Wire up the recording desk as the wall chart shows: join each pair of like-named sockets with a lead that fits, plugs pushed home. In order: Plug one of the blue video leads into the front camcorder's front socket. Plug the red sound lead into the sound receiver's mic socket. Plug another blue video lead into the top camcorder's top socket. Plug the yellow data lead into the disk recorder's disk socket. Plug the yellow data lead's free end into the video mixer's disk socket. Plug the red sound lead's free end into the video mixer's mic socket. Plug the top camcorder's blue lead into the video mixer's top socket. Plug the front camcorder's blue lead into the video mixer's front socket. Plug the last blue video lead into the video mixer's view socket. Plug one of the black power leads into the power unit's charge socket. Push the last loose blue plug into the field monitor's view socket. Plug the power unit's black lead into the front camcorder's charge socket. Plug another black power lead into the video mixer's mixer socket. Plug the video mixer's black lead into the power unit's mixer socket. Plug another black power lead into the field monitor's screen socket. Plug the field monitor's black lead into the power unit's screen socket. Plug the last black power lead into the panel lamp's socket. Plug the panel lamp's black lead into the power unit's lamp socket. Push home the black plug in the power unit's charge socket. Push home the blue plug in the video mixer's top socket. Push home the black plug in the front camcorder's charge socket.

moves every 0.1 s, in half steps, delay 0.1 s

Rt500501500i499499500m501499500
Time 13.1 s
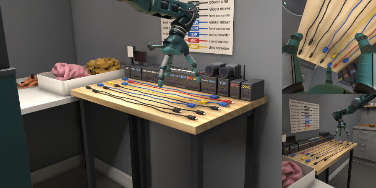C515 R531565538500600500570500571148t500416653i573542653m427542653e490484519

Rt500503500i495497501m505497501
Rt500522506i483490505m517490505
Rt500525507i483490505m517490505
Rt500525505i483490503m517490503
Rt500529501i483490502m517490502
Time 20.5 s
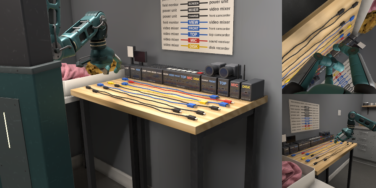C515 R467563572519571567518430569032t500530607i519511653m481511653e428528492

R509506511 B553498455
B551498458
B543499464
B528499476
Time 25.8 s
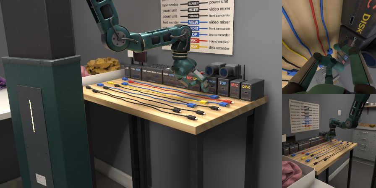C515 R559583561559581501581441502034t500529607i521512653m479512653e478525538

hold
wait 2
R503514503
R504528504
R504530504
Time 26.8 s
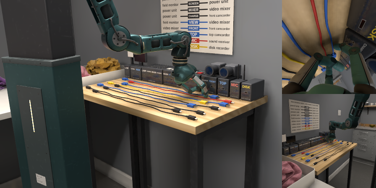C515 R559589561559580498580441497035t500530607i521512653m479512653e478525538

R482504476500532503500i499499499m501500499
R487504472501532501500i498499499
R492504469500530500500i497498499
R502504467499530501500i497498499m499500501
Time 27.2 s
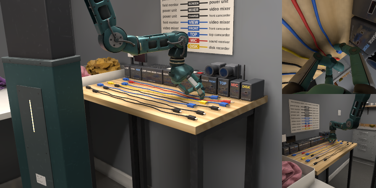C515 R556589557558581487579441481034t500530607i521512652m481511652e475526537

R512504471499530501500m498501503
R512504481501520501500i497498499m497502503
R505502491i502501501m498501501
R501492496i502501501m494503502
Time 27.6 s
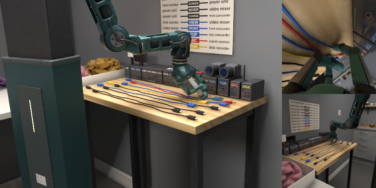C515 R557588551554581477574441467030t500530607i518510652m482510652e477526537

R503478500499504501500m492505502
R519468509500516503500m496502501
R535466515500528503500m501500500
R529478512501522501500m503498499
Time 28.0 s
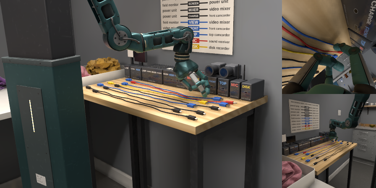C515 R559584552551581472572442461036t500529607i520512652m476514653e479525538

R512492505501510501500
R500500500
hold
R500500497500498500500
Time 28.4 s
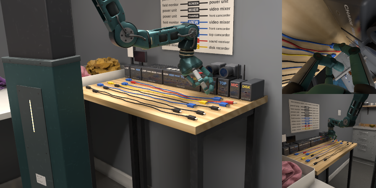C515 R562582553548582469569443455034t500530607i520512652m479512653e484523540

R509500490500492500500
R519500482500486500500
R525502484500484500500
R524506491499486499500
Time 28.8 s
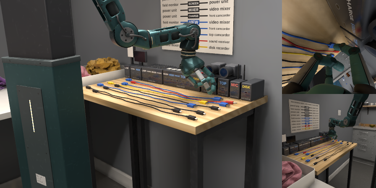C515 R564582551550582472572443460034t500529607i520512652m479512653e485522539

R514510499499490499500
R504512501500496500500
R499516501
R499518501
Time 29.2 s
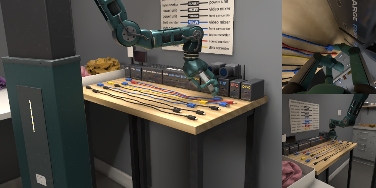C515 R567584550552582475574443464034t500530607i520512652m479512653e487522539

R499518501
R500514500
R497510500
R500504500
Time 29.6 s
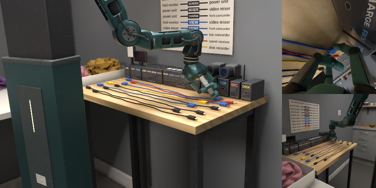C515 R567588550552582475574443464034t500530607i520512652m479512653e488521539

R500502500
hold
hold
Ri495497500m506497500
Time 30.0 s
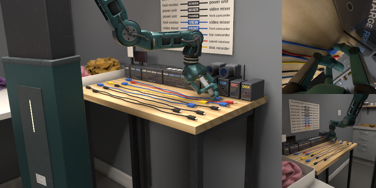C515 R567588550552582475574442464034t500530607i520512652m479512653e488521539

hold
Ri496498500
Ri497498499m504498499
Ri495497499m506497499
Ri493496498m508495497
Ri492495497m509495496
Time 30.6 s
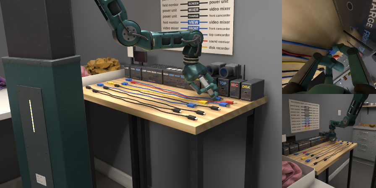C515 R567588550552582475574442464029t500530607i517510653m483510654e488521539

Ri491495496m511494495
Ri490494495m511493494
hold
hold
R500484500500498500500
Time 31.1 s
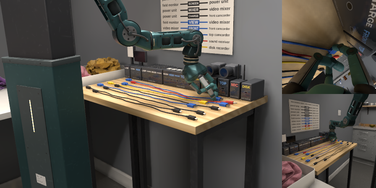C515 R567588550552582475574442464028t500530607i517510653m484509653e488521539

R500466500500494500500
R500460500500482500500
R494464498500468500500
R486468495500456500500
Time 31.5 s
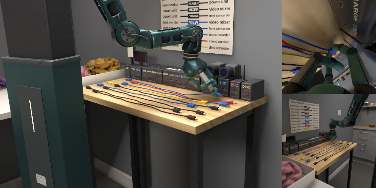C515 R567583550553582478576443469028t500529607i517510653m484509653e486522538

R479472497500450500500
R473478500500446500500
R470486500500446500500
R469494502500446500500
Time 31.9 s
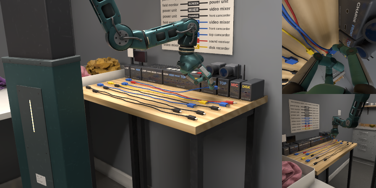C515 R563577550557582496582443493028t500530607i517510653m484509653e480525535

R472498502501446499500
R473502503500444500500
R478506507500446500500
R494512513500448500500
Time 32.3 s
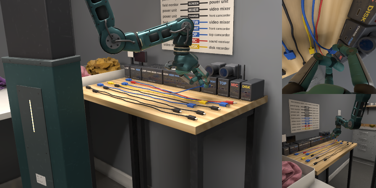C515 R556576551553582522576442529028t500529607i517510653m484509653e475527532

R510516516500452500500
R519514517500458500500
R519512517500466500500
R521512516500478500500
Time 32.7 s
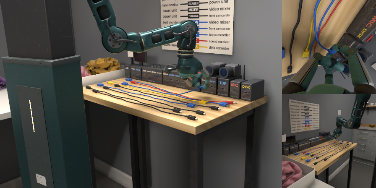C515 R556578554544582538563442551028t500530607i517510653m484509653e478526532

R519510514500488500500
R515506513
R512502511
hold
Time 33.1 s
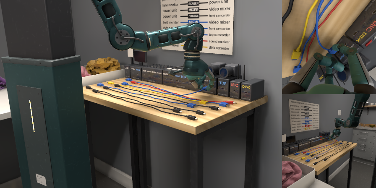C515 R560581558538582544555442560028t500530607i517510653m484509653e483524533

hold
R500500500
hold
hold
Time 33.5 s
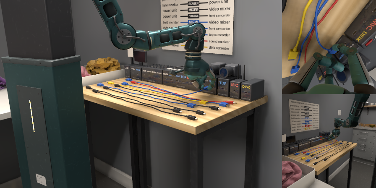C515 R562581559538582544555442560028t500529607i517510653m484509653e484523533

R503498503
R506498505497500500500
R506498505
R504498504
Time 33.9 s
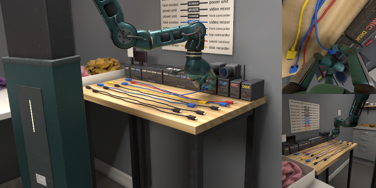C515 R562581560538582543555443561028t500530607i517510653m484509653e485523534

hold
hold
hold
hold
R499502501497500497500
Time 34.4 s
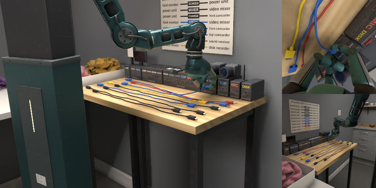C515 R563580560538582543555443561028t500529607i517510653m484509653e486523534

R499502501494498495500
R500502503
R504500504
R506500505
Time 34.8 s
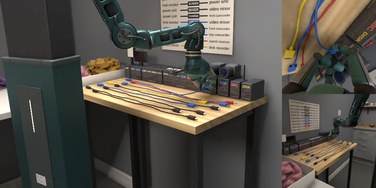C515 R563581560539582541554443563028t500530607i517510653m484509653e485523535

R507500504
R507500504
R506498505
hold
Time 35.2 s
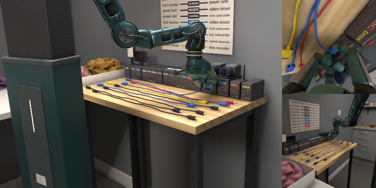C515 R564581561539582541554444563028t500530607i517510653m484509653e486522535

Ri498499499m501500500
Ri497498498
Ri496498497m502499499
Ri499499498m497502499
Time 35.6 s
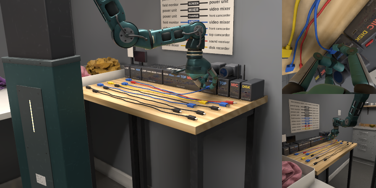C515 R564581561539582541554444563029t500530607i517510653m483510653e486522535

Ri501500499m494503499
Ri502501500m492504499
R501502501i504502502m493504500
Rm499500501
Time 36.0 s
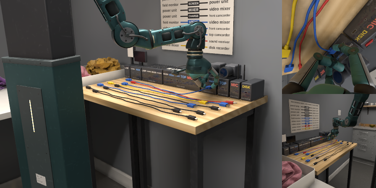C515 R564581562539582541553443563034t500530607i518510652m477513652e487522535

Ri501500501m503498501
hold
Ri500500499
hold
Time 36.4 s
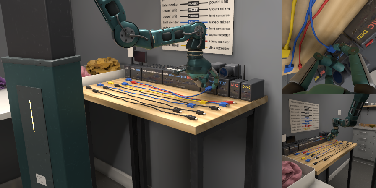C515 R564581562539582541553443563034t500529607i520511653m479512653e487522535

hold
R490504496501508501500
R480510493504516501500
R478516491504516501500
R486518495503512500500
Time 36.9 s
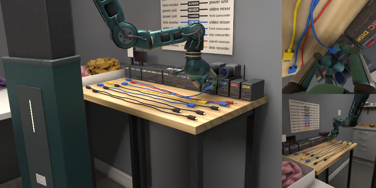C515 R563582561540582540556443560034t500530607i520512653m479512653e484523535

R493514496501508501500
hold
hold
hold
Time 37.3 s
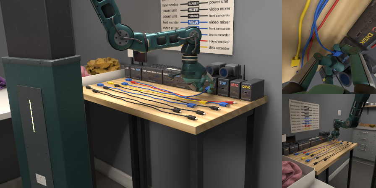C515 R560585560543582538561443554034t500530607i520512653m479512653e482524534

Ri493496501m509495500
Rm508496501
Ri492495500m508495500
Ri494497499m505497499
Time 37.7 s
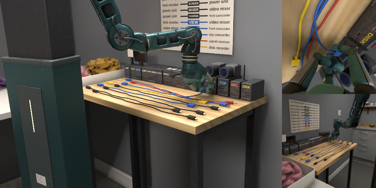C515 R561585560543582538561443554026t500529607i515509654m485508654e482524534

hold
hold
hold
hold
Rt500500498
